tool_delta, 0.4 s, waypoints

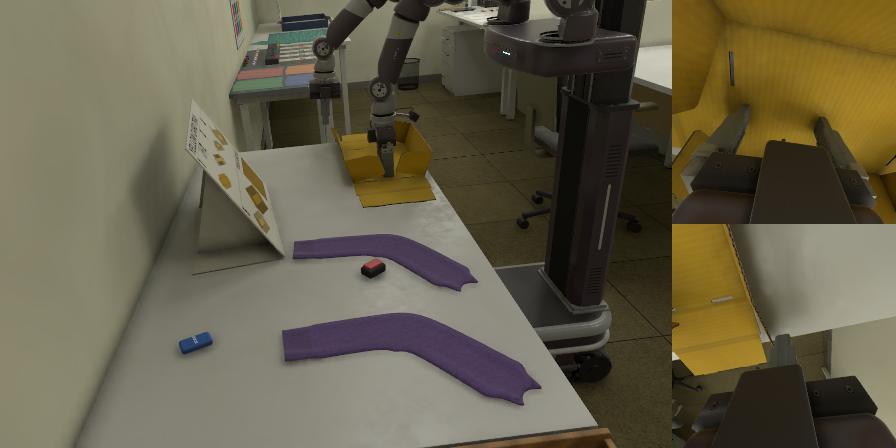R -72 465 1670, -6 100 0, -99 -6 -8, 0. L 96 541 1414, 0 100 0, -7 0 100, 94. Base. Camera 556, -4 45 89, 100 8 0

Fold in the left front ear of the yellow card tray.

R503504546499500500501 L499500513500500500501 B500500500
